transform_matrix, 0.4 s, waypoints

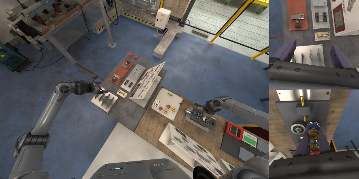R 257 -625 106, -15 -31 -94, 90 -44 0, 26. L 524 229 249, 37 -41 -84, -77 -64 -3, 94. Camera 216 -4 932, 36 -3 -93, -8 -100 0
right matrix: 0.410 0.900 -0.147 0.257 0.846 -0.436 -0.306 -0.625 -0.340 0.002 -0.941 0.106; gripper: 0.026
left matrix: 0.520 -0.770 0.370 0.524 -0.655 -0.637 -0.407 0.229 0.549 -0.031 -0.835 0.249; gripper: 0.094

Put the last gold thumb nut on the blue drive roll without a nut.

right matrix: 0.410 0.900 -0.146 0.258 0.846 -0.436 -0.306 -0.625 -0.339 0.002 -0.941 0.099; gripper: 0.000
left matrix: 0.520 -0.770 0.371 0.524 -0.654 -0.638 -0.406 0.229 0.549 -0.031 -0.835 0.249
